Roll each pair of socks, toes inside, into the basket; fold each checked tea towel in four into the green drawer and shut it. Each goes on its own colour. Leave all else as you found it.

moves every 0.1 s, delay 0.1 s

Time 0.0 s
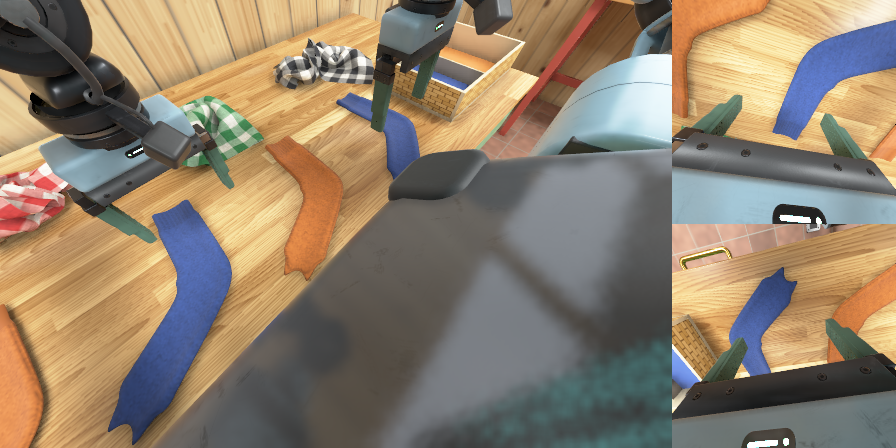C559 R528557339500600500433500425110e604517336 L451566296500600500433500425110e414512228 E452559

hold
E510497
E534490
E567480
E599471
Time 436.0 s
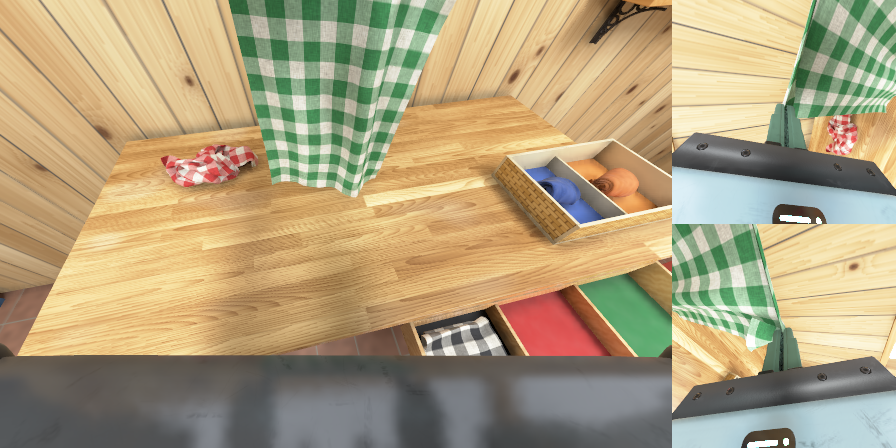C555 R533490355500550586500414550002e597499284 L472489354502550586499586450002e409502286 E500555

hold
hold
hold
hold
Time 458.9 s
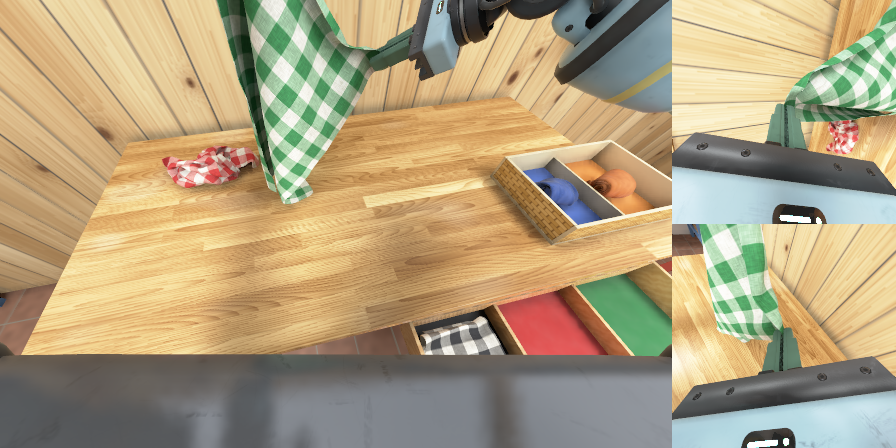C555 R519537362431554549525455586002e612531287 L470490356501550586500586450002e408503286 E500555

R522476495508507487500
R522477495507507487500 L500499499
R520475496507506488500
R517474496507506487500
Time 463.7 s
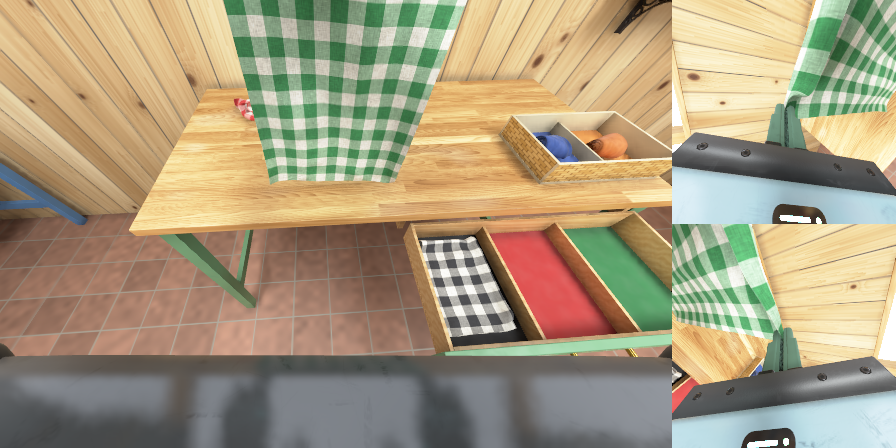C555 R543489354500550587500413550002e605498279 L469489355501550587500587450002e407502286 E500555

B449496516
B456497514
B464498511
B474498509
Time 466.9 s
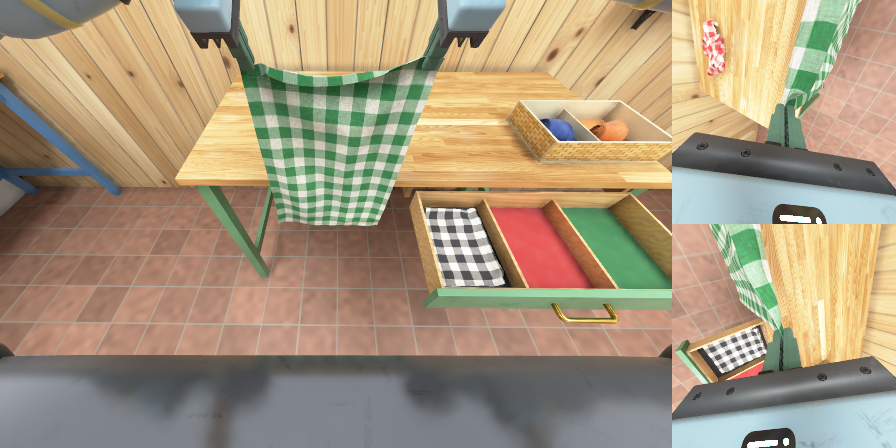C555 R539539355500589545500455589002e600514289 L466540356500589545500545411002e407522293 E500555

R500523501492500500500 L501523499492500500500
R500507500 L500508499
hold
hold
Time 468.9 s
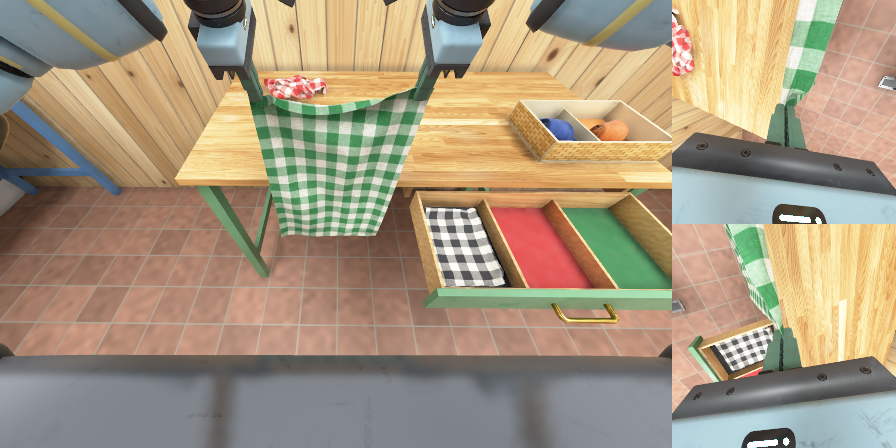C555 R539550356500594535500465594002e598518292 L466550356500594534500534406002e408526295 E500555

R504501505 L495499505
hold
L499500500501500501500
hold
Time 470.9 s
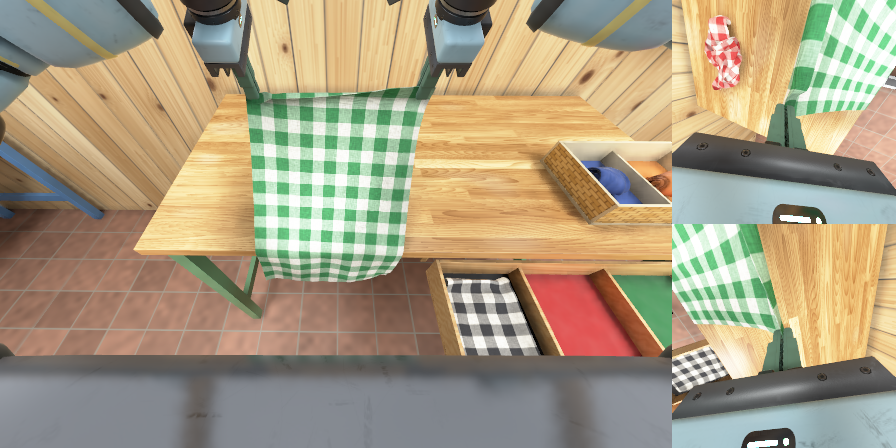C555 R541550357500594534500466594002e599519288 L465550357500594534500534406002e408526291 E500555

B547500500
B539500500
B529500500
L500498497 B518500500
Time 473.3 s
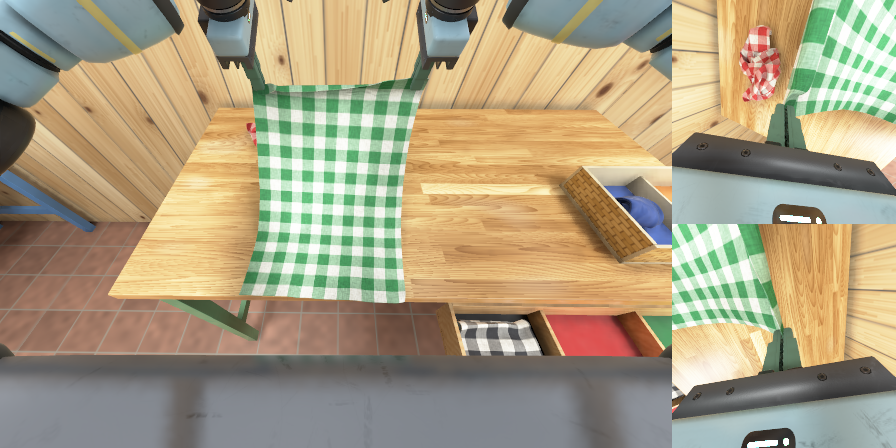C555 R540551368500593538500462593002e593519294 L465550368500593537500537407002e413526296 E500555

L500500500
hold
hold
hold
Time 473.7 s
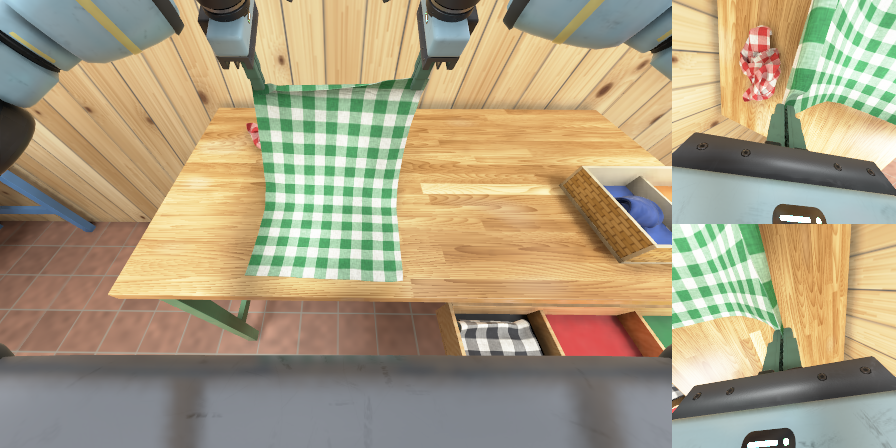C555 R540551368500593538500462593002e593519294 L465550368500593537500537407002e413526296 E500555

hold
hold
hold
hold
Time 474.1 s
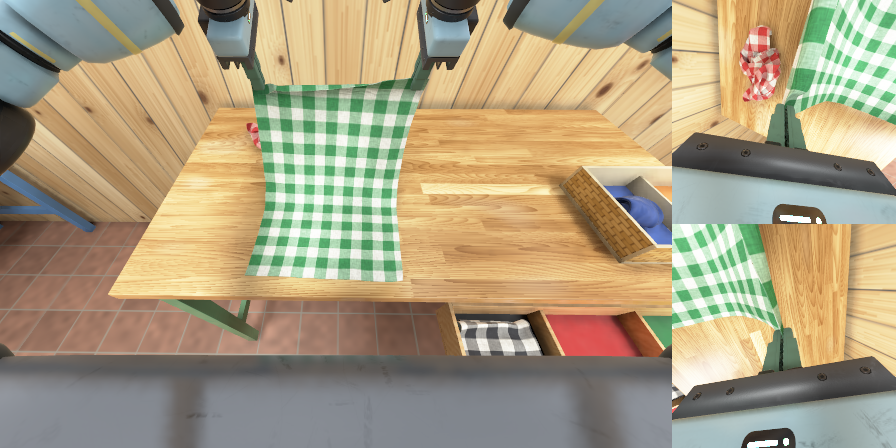C555 R540551367500593538500462593002e593519294 L465550368500593537500537407002e413526296 E500555

hold
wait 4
R500502499 L499501500
R498510497499501500500 L497508499499501500500
R495519496498502500500 L495516498498502500500
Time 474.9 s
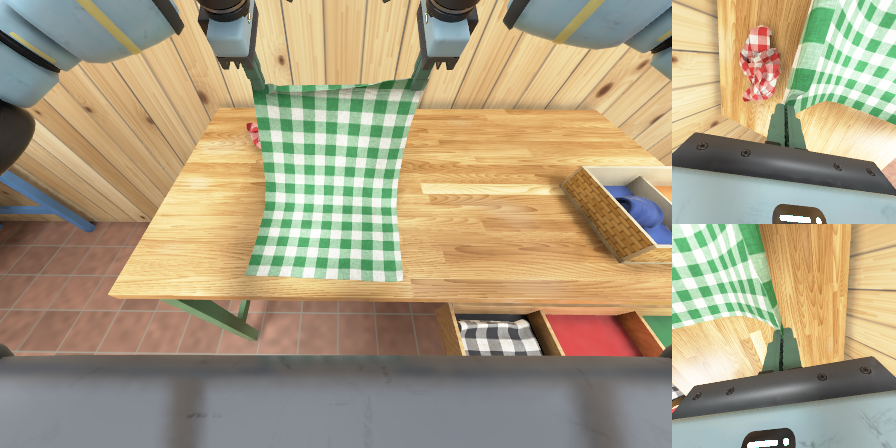C555 R540551367500593538500462593002e593519294 L465551368500593537500537407002e413526296 E500555

R493522494497503500500 L493520496498502500500
R493521491497503500500 L491520493498501500500
R494517486 L492517488498501500500
R495513482498501500500 L494514484497501501500
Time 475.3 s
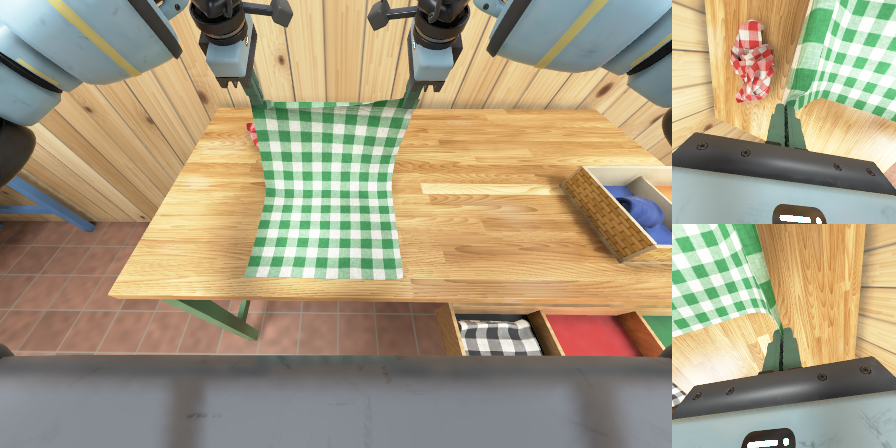C555 R538559364501594535503465594002e593523295 L462558366501594535498535406002e409530295 E500555

R496510479 L496510481
R497508477498500500500 L496509478498500500500
R498508476498500500500 L497509477498500500500
R497508476498500500500 L498508477498500500500
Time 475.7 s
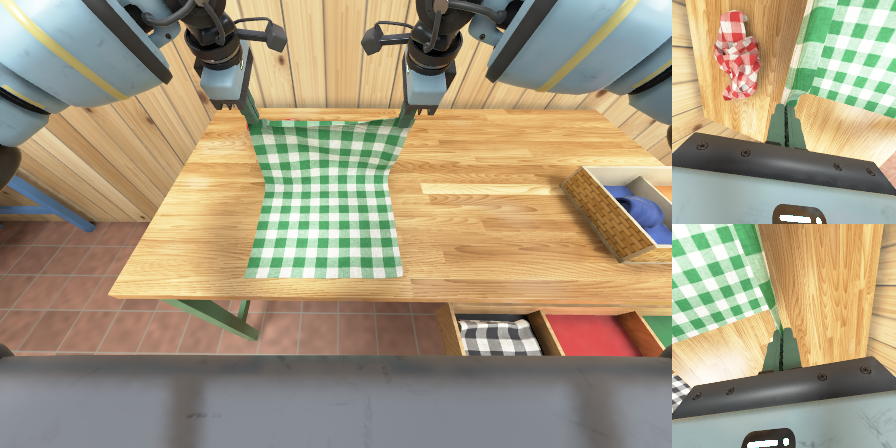C555 R536564356501594533504467594002e597525294 L460563358501594533497533406002e402534293 E500555

R498510477498500500500 L498509478498500500500
R498512477497500500500 L498511478497500500500
R498513478497500500500 L498512478
R497514479 L499513479498500500500
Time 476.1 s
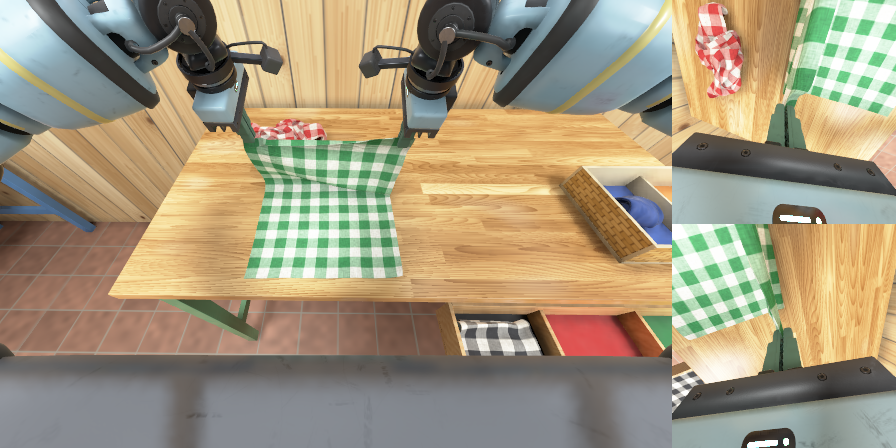C555 R535569346501595531504469595002e601527292 L459568349501595530497530405002e397536290 E500555

R498515478498500500500e507503497 L499514480497500500500
R499514478497500500500 L499514480
R499513479497500500500 L500513479498500501500
R500514480 L500513479498500501500
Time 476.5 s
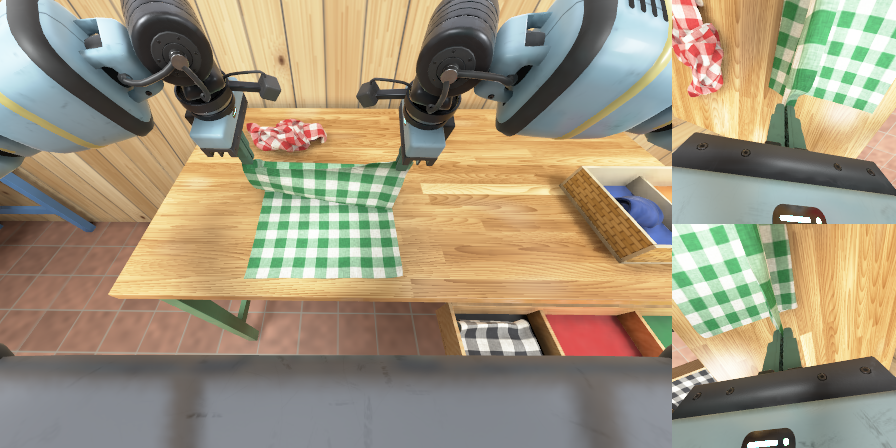C555 R534575336501596528504472596002e604529291 L459573340501596528497528404002e393539288 E500555

R500515481498500500500 L499514478497500500500
R500516481497500500500 L499515478497500500500
R499516480497500500500 L498517480497500500500
R499516480497500500500 L498517481
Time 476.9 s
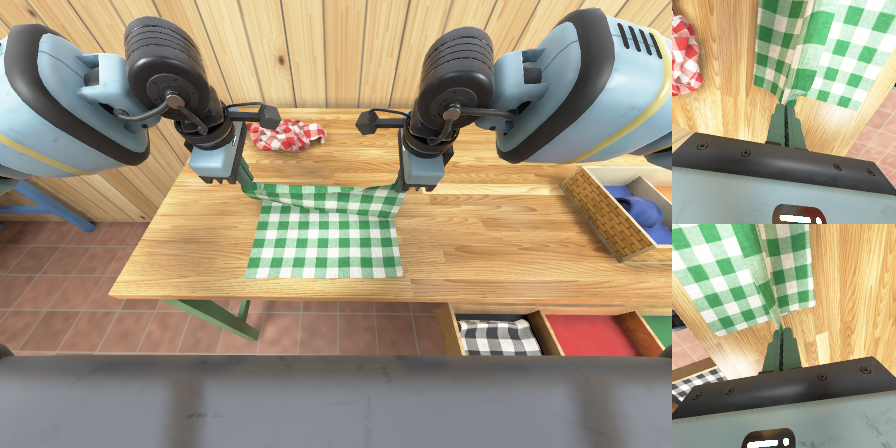C555 R534581328501597525504475597002e606532290 L458580330501597524497525403002e389543285 E500555

R499516481 L499518482498500500500
R499516481498500500500 L500518482497500500500
R499518482497500500500 L500517482497500500500
R499518483497500500500 L500517482497500500500
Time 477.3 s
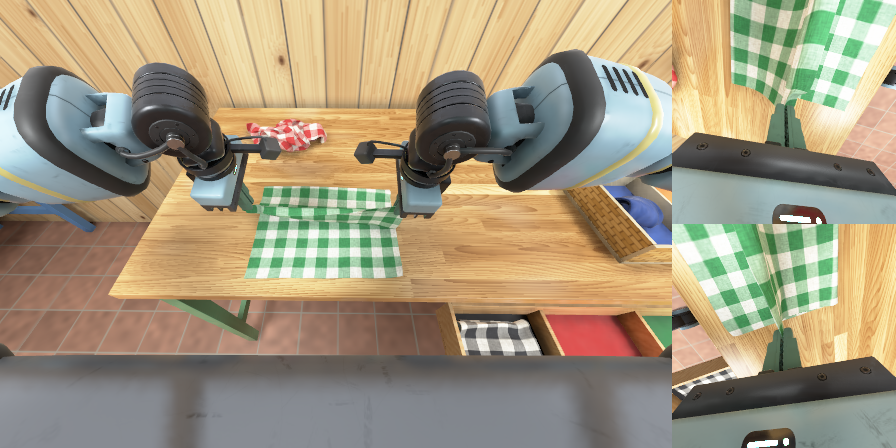C555 R533588319501598522504478597002e608536290 L458587322501598521497521402002e387546283 E500555

R500518483497500500500 L500518483e496505496
R500518482e503506499 L500519483498500500500
R500517482498500500500 L499518483497500500500
R499517483497500500500 L498518482497500500500
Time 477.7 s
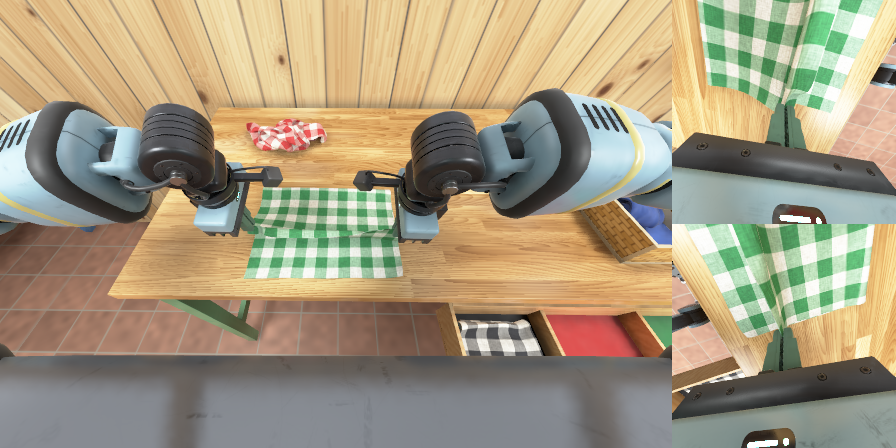C555 R533596311501598518504482598002e609539289 L458595314501598519497519402002e385549281 E500555

R499518484497500501500 L498518482497500500500
R499519485497500500500 L498517483497500501500
R500512490498500500500 L499511490
hold
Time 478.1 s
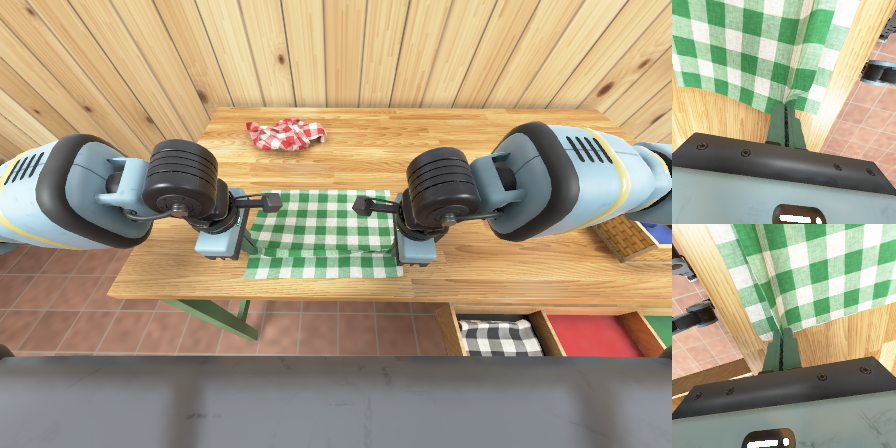C555 R533603304500599515504485599002e609543289 L457602307500599514497514401002e383553279 E500555

hold
L500500500
hold
R501502500501499500500 L501504499
R501505500501498500500 L501507498500499500500
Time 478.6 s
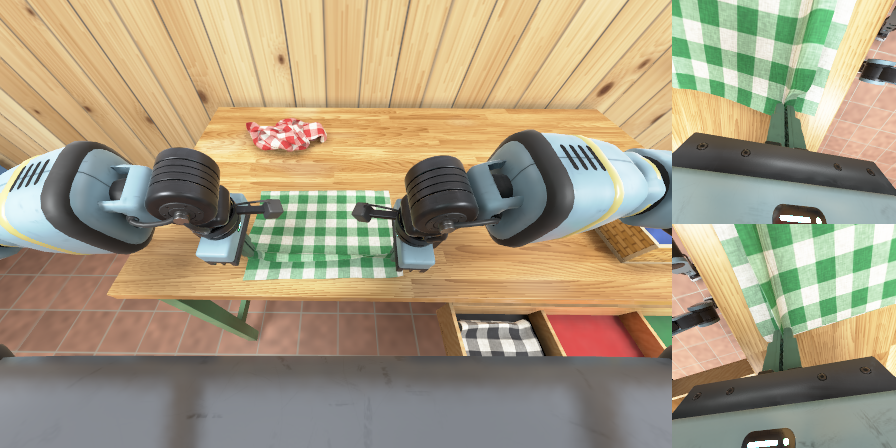C555 R532604303500599514504486599002e609544289 L457603306500599514497514401002e383553278 E500555

R501507500501498500500 L501509497
R500507500502498499500 L501509498500499500500
R500507500502498499500 L501509498500499500500
R501506500501498500500 L502508498500499500500
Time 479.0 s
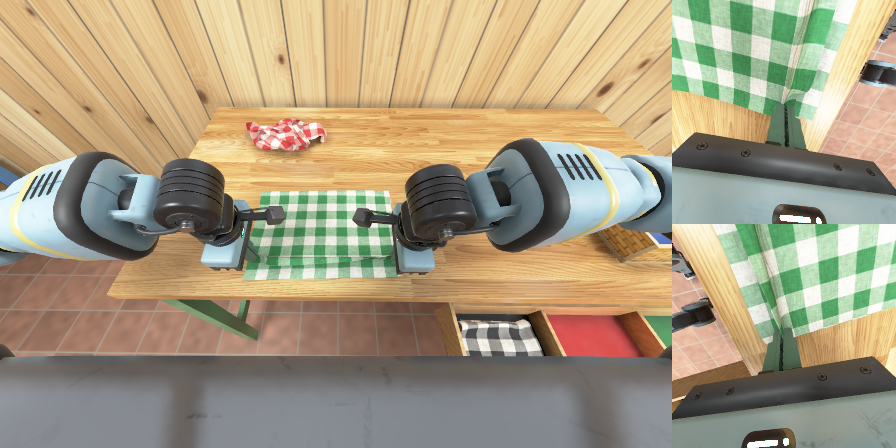C555 R533607303500599517501483599002e609545289 L458607305500599514498514401002e383555278 E500555

hold
hold
L500500500
hold
hold
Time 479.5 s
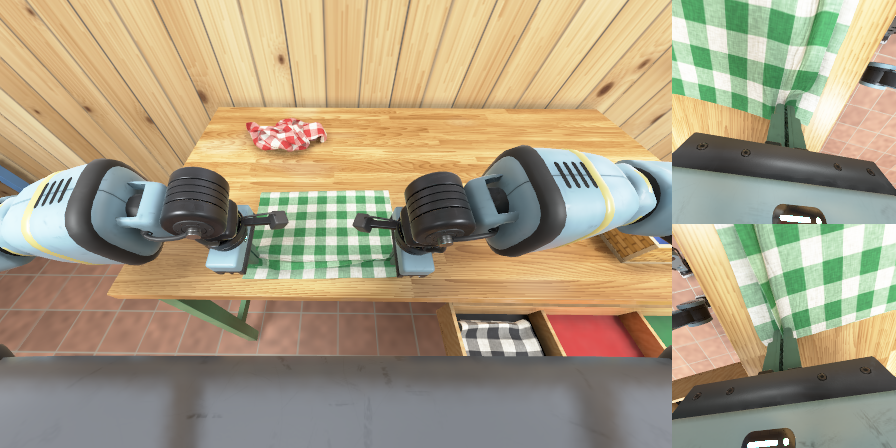C555 R533608303500598518499482598002e610546288 L458609304500599514499514401002e384557278 E500555

R500501497500500500514 L499500498500500500515
R499502495500500500518 L499500496500500500518
R499502495 L500500495
R499501495500500500510 L500500495499500500528
R500499495 L499498495
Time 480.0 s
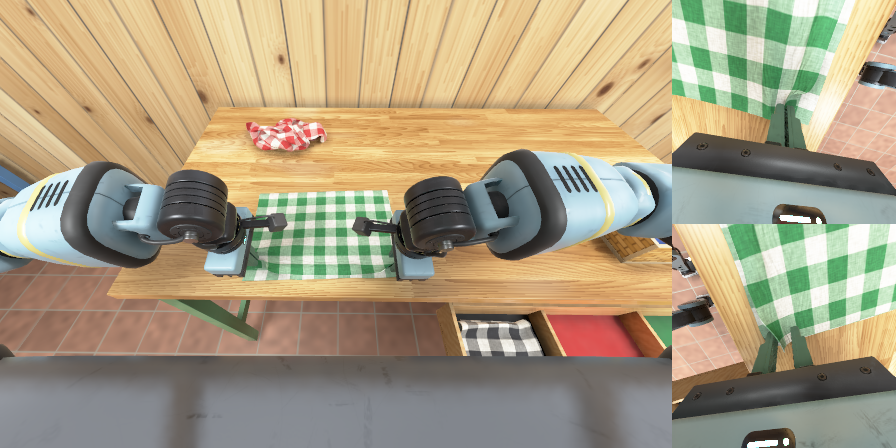C555 R533609302500598518499482598020e609546288 L458609303500599514499514401002e383557278 E500555

R500495496 L499495496
R500489497 L500488497
R500484498 L500482497
R500480498e501486500 L500478496e500486502
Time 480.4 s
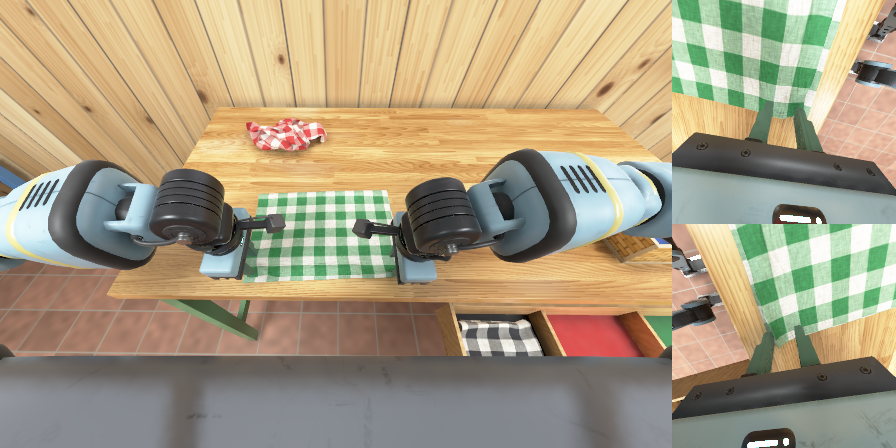C555 R533606300500598518499482598030e610545288 L458606301500599514499514401030e383556278 E500555

R500480497e501485500 L500478497
R500487498 L500486498
hold
hold
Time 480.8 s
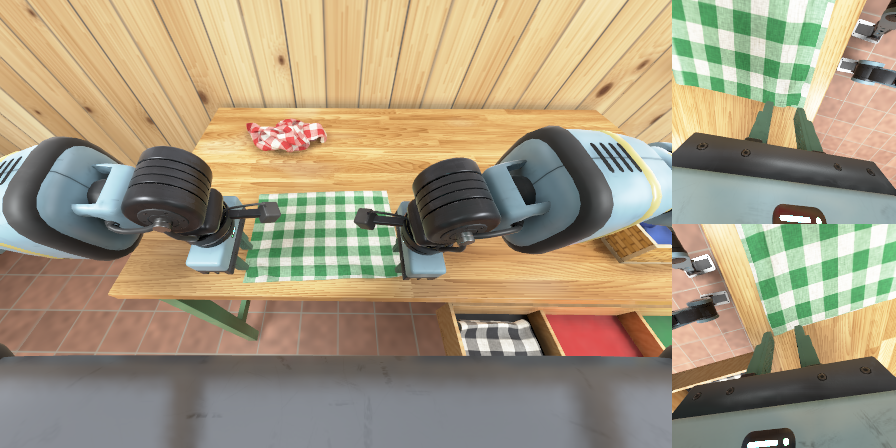C555 R533600299500598518499482598030e610541289 L458598300500599513499513401030e382551279 E500555

R500500500
R499499502500499500500 L501500500500501500500
R496497514499493499500 L506499498501507501500
R492495527498486498500 L512497497501513502500
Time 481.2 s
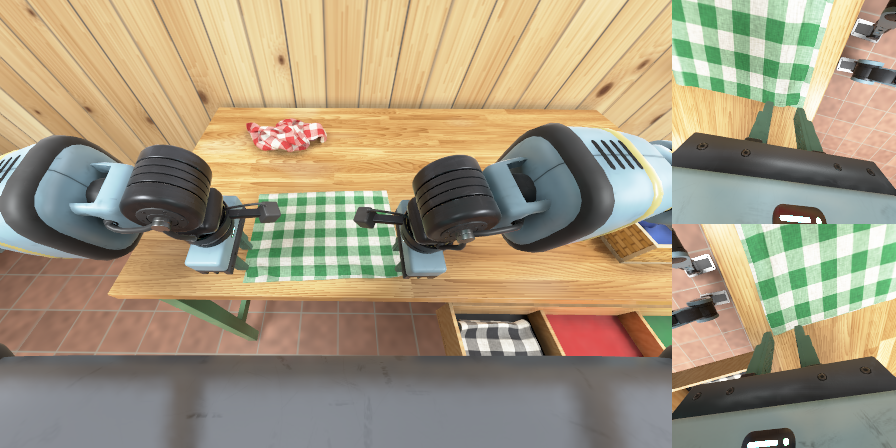C555 R532599300500598518498482598030e610541289 L458598300500599514497514401030e383551279 E500555

R490493532497483498500 L514497497501516503500
R489493531497483498500 L513497497502516503500
R489493531497483498500 L513497496502517503500
R489494530497482498504 L513497495501517503506
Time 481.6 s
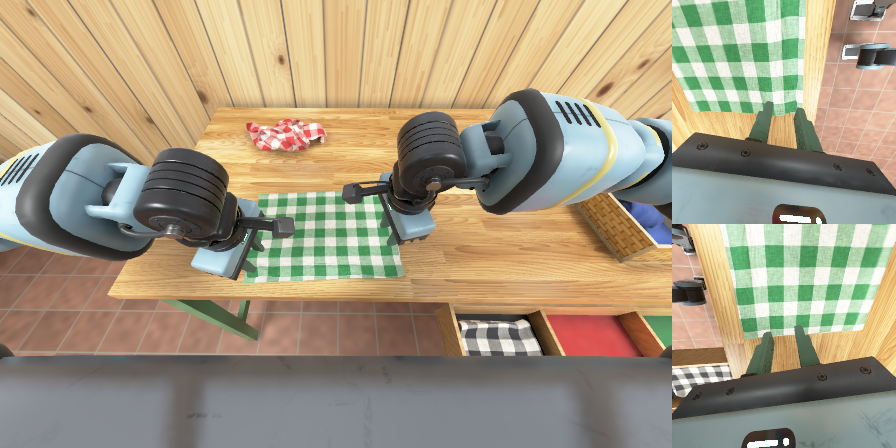C555 R528596313499599513473487595030e605539291 L464597298499599516473516405030e387551283 E500555

R488496528498482498500 L513498496501516503500
R487498525498482498500 L514499497501516503500
R486499521499483499500 L514500498502516504500
R485500517499483499500 L514501499503516504500
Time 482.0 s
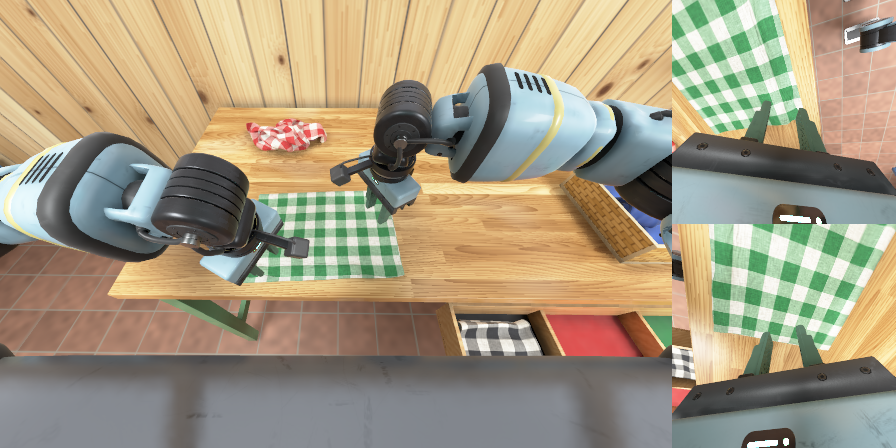C555 R523595325499600509448492585034e597538295 L470596297499598518450515415036e393550287 E500555

R484502514500482499500 L514502499503516504500e516495510
R483502513500482499500e481498506 L514503500503516505500
R483503513500482499500e480498506 L514503500503516505500
R482502513500483499500 L514503500503516505500
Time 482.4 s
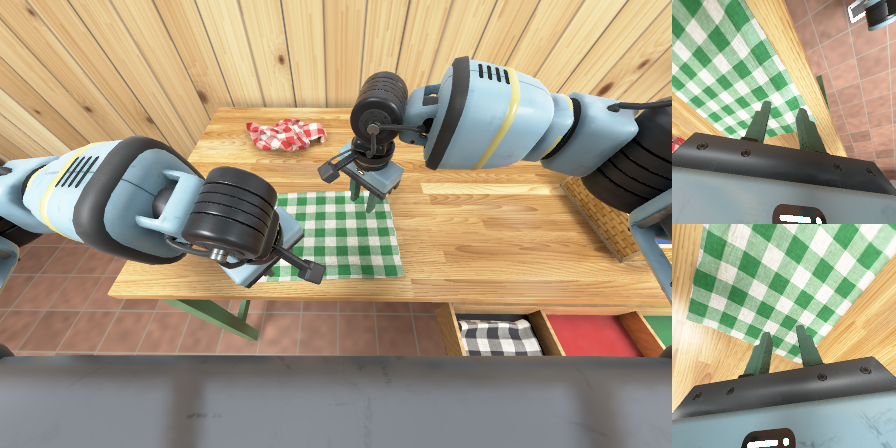C555 R516595331499600507427494568034e589538298 L476597297497597523430514430036e401549292 E500555

R483504513499483499500 L514504500502516505500
R484503513499482499500 L514502500503516504500
R484504513500482499500 L514503500503515504500
R484503513500483499500 L514503499503515505500
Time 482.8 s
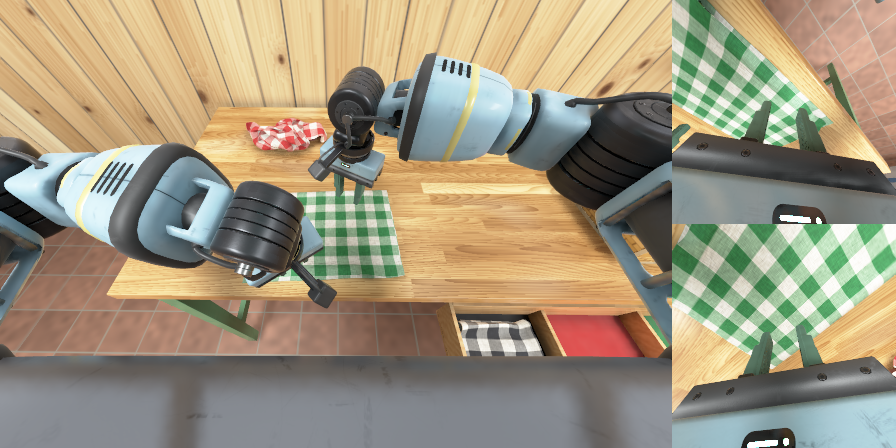C555 R508596337499600505411496546034e579539300 L482598296496596528414511450036e408548295 E500555

R483502513500483499500 L514503500503516505500
R483502513500482499500 L515504501503516505500
R483502513500482499500 L515504501503516504500
R484502514499483499500 L515503499502516504500
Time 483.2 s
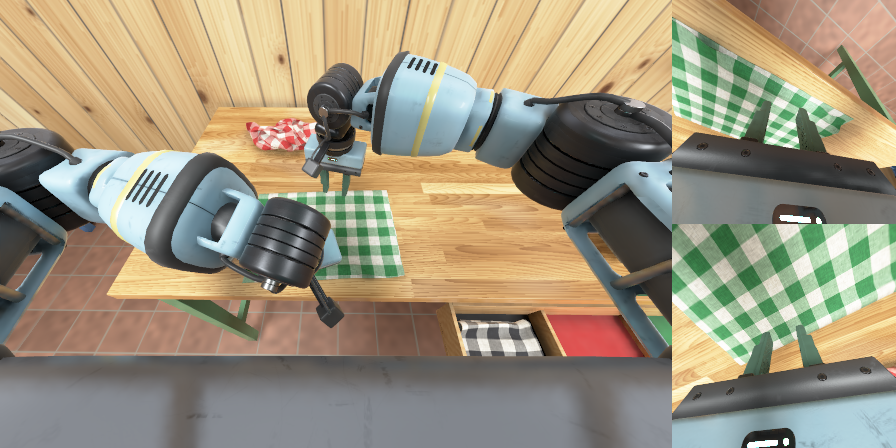C555 R501597343499600505402498521034e569539301 L489600296496594533404506472036e416547298 E500555

R484502513499483499500 L515502500503516505500
R484503511500483499500 L514503501503515505500
R490502507500489500500 L509502501502509502500
hold
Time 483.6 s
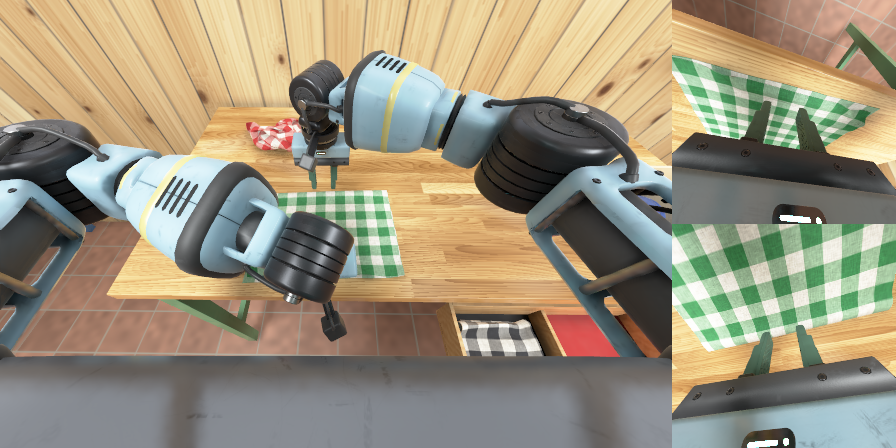C555 R494599348499600503400500497034e558540301 L495601297498593538400500495036e422545300 E500555

hold
hold
R500507503501501500500 L502506498503501501500
R498515505 L504513497507502501500
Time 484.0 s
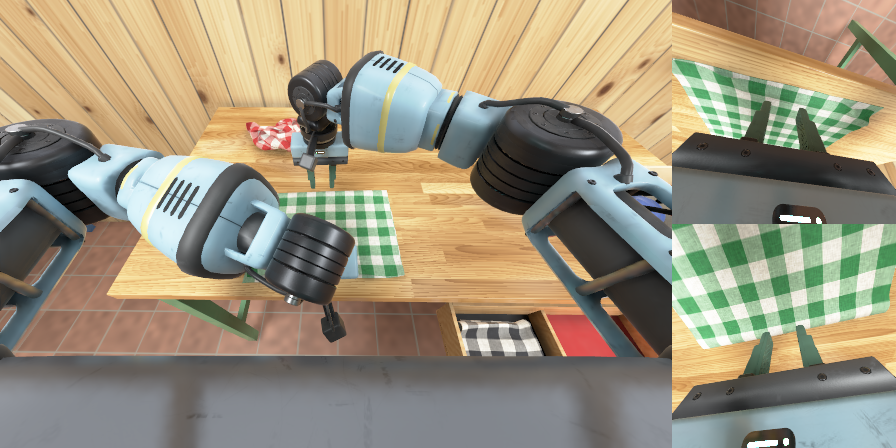C555 R494599348499600503400499495034e556541301 L495601297498592539400500495036e423545300 E500555

R498518505 L503514497507501500500
R498515505501500500500 L501512497505501500500
R498513504 L500510498504500500500
R499510502 L500508498502500500500
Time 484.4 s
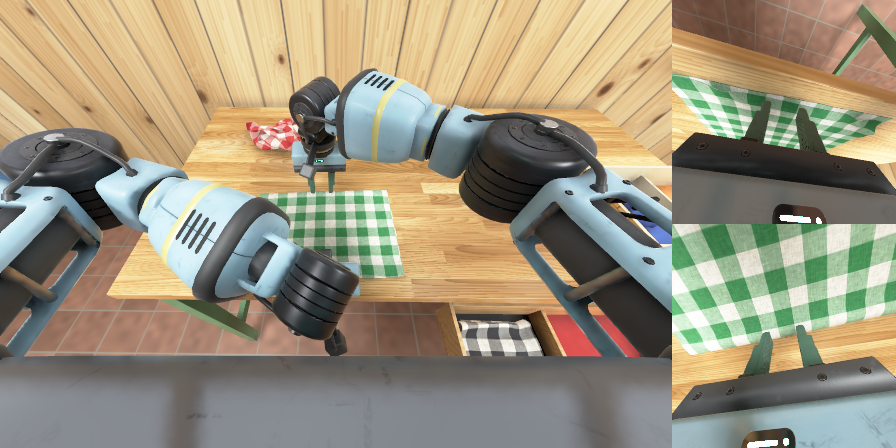C555 R493606351499600504400499496034e554544301 L496607295498588547400499498036e427548300 E500555

R500506501 L500504499
hold
hold
hold
R500502500 L500501500
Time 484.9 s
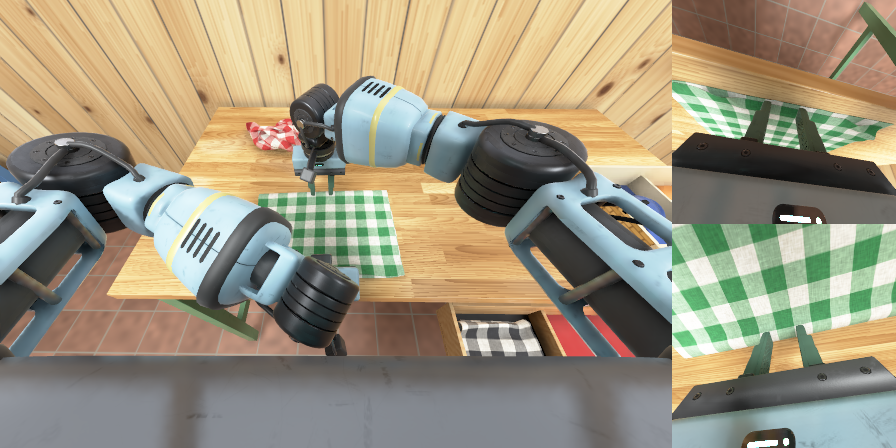C555 R493608351499600504400499496034e553546300 L496608295498588548400500498036e427549300 E500555

R500505499
R500506498 L500502500
R501505499 L500502500
R501503500 L500502501
